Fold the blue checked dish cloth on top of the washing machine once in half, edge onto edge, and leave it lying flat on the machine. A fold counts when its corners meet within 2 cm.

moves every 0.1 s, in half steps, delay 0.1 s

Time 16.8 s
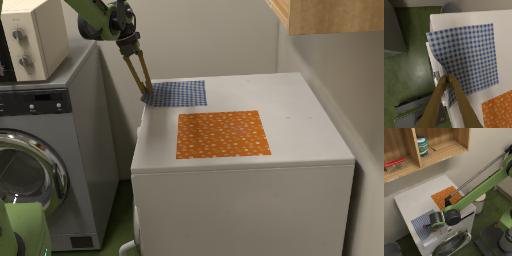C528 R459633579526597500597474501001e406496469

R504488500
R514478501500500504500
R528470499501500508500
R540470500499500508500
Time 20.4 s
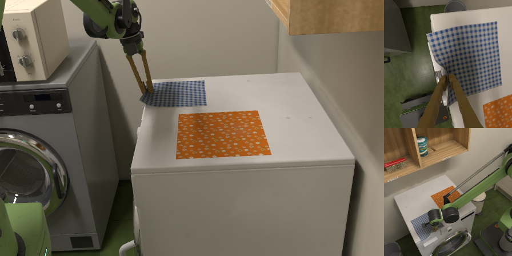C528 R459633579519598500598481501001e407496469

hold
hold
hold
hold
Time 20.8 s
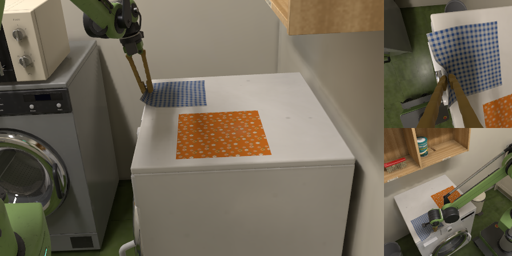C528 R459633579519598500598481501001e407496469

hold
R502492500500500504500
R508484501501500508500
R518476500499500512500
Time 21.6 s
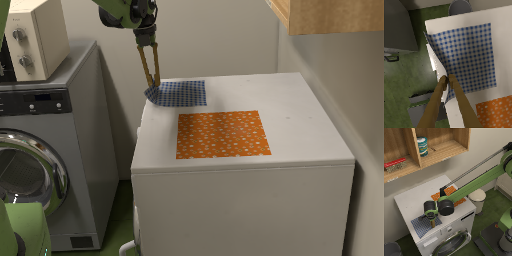C528 R467627579507600500600493501001e412496467

R522494500
hold
R502498500500500500500
hold
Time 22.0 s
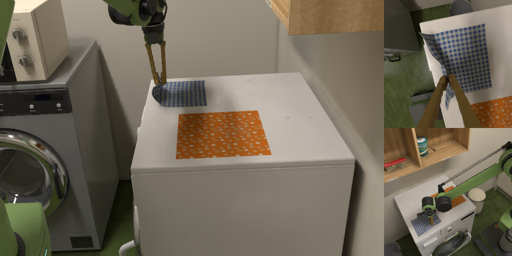C528 R471626579504600501600496501001e415497467

hold
hold
hold
hold
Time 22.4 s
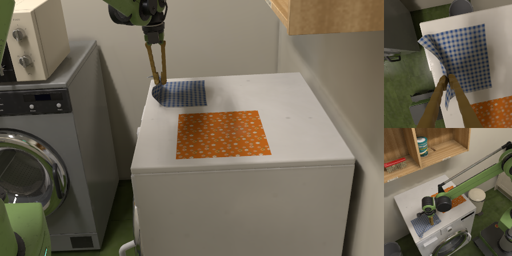C528 R471626579504600500600496501001e415497467

hold
hold
hold
hold
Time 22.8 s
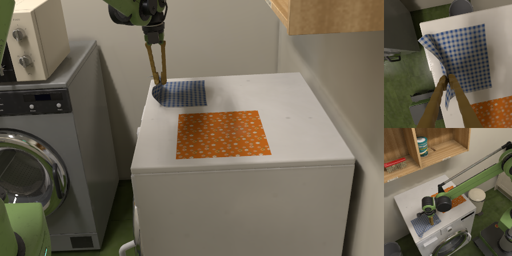C528 R471626579504600500600496501001e415497467

R508498501499500506500
R520498500499500510500
R536498501499500510500
R542496500501500506500
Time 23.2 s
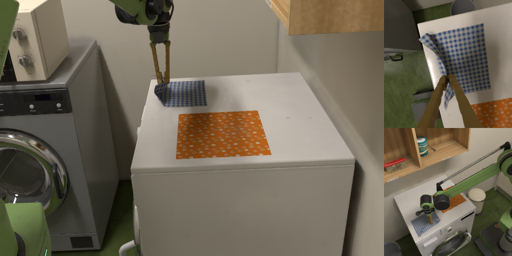C528 R474626579499600500600501501001e417498468

R538498500
R528498499
R512498501
hold
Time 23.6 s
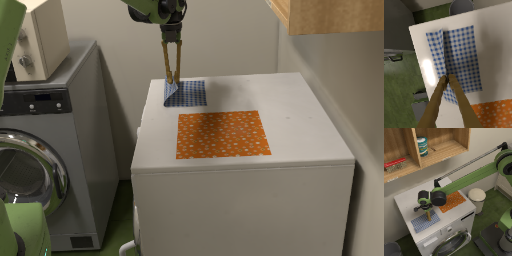C528 R482626579497600500600503501001e421500469

hold
hold
hold
hold
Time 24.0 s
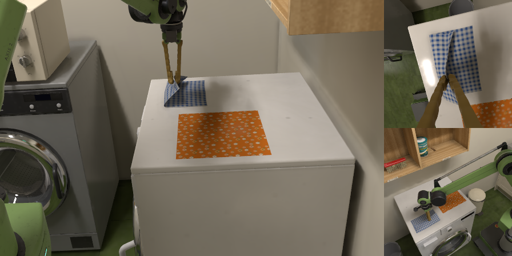C528 R482626579497600500600503501001e421500469

hold
hold
hold
hold
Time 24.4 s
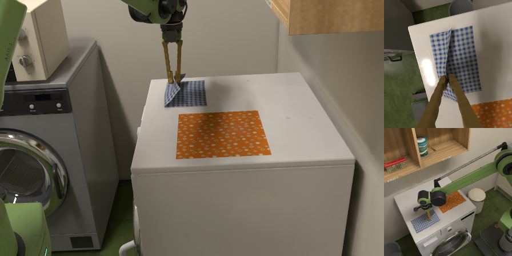C528 R482626579497600500600503501001e421500469

hold
hold
hold
hold
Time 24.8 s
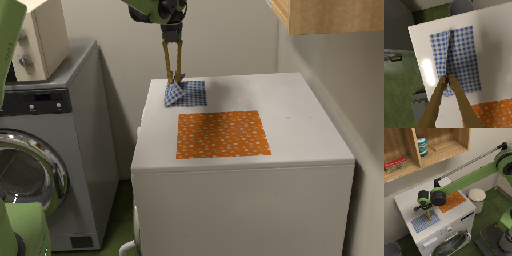C528 R482626579497600500600503501001e421500469

hold
hold
hold
hold
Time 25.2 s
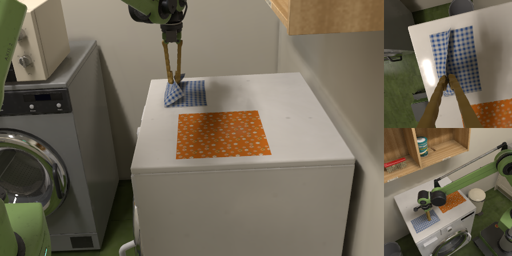C528 R482626579497600500600503501001e421500469

hold
R510498501499500494500
R524498500499500488500
R538498500501500486500
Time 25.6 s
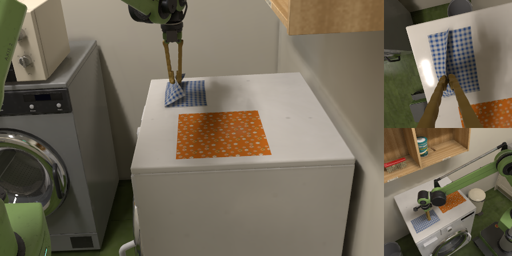C528 R484626579500600500600500501001e421500469

R550500501501500488500
R556504501500500500500
R550510499499500512500
R538516498500500522500
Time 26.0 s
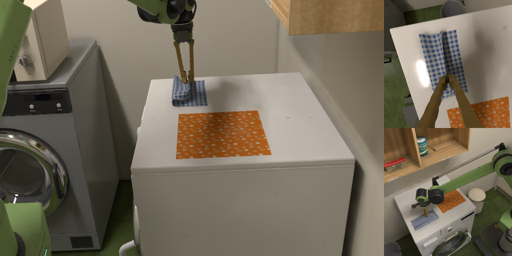C528 R495626579503600500600497501001e424502471

R524520500501500528500
R514522501501500530500
R506524501501500530500
R502520500501500526500
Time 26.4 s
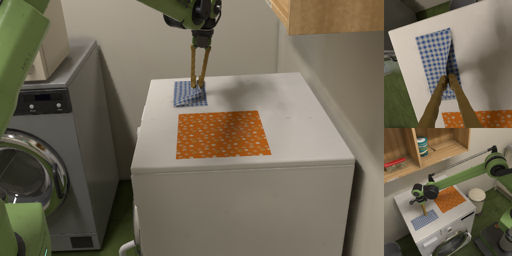C528 R500631579482598500598518501001e434509474

R500514500500500518500
R498504500499500510500
R496500500
hold
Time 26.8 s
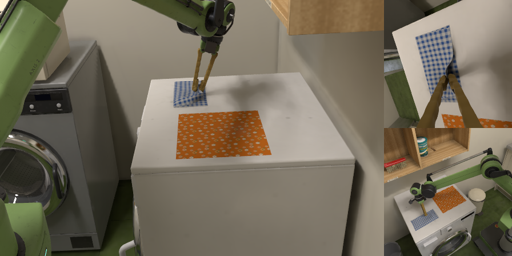C528 R500634579471596500596529501001e440515477

hold
R498498500
hold
hold
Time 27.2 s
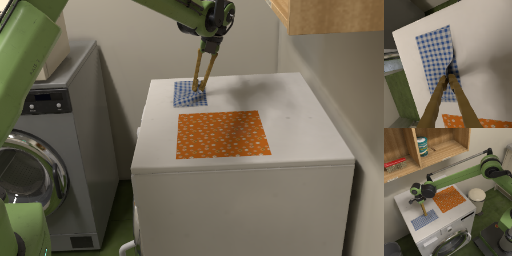C528 R500634579471596500596529501001e441515477

hold
hold
hold
hold
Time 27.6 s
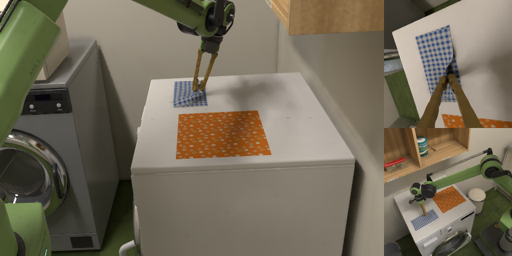C528 R500634579471596500596529501001e441515477

hold
hold
hold
hold
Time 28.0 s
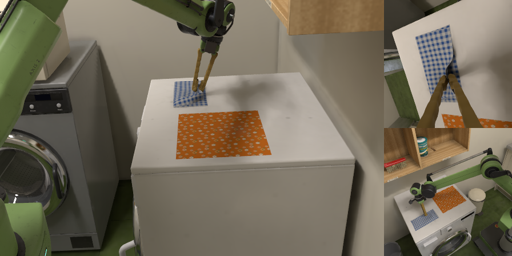C528 R500634579471596500596529501001e440515477

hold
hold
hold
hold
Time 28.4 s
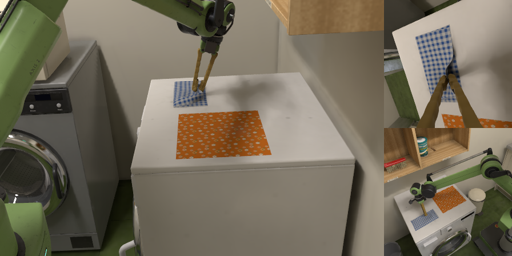C528 R500634579471596500596529501001e440515477

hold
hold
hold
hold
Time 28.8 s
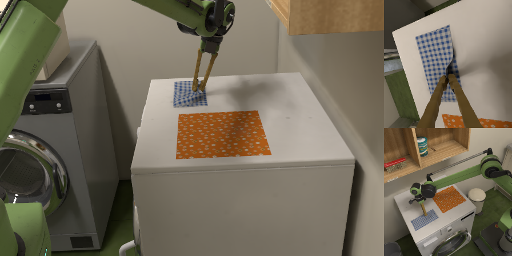C528 R500634579471596500596529501001e440515477

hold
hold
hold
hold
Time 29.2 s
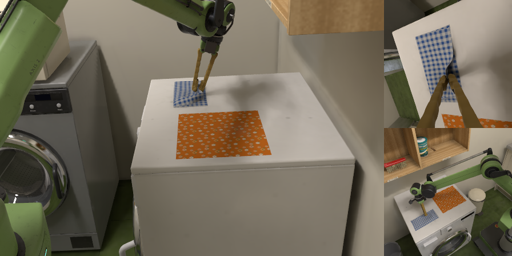C528 R500634579471596500596529501001e440515477

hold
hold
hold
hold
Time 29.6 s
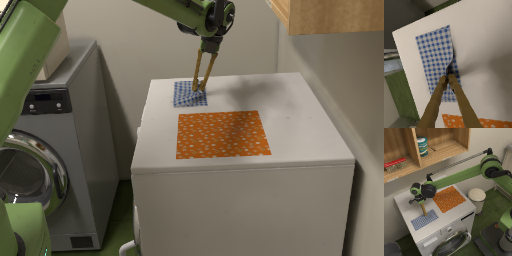C528 R500634579471596500596529501001e440515477

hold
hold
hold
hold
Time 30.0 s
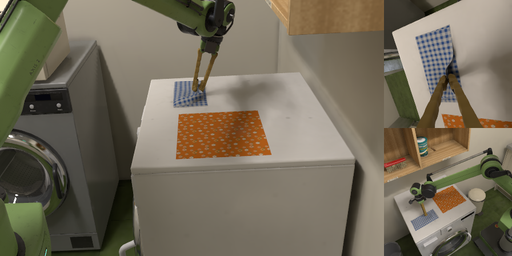C528 R500634579471596500596529501001e440515477

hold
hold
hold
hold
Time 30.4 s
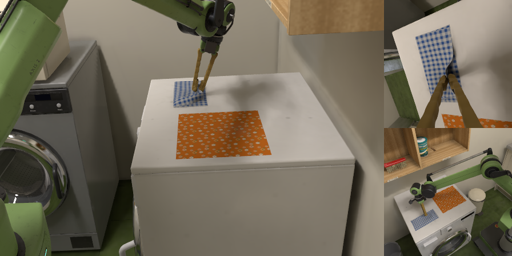C528 R500634579471596500596529501001e440515477

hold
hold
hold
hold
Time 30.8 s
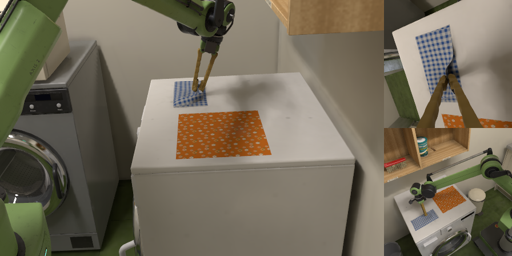C528 R500634579471596500596529501001e440515477

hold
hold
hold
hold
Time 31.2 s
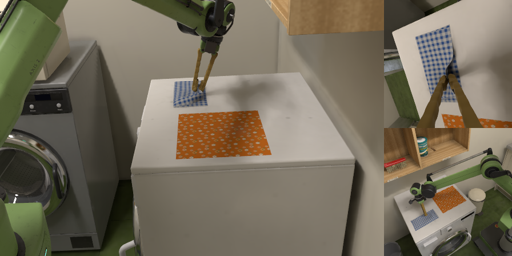C528 R500634579471596500596529501001e440515477

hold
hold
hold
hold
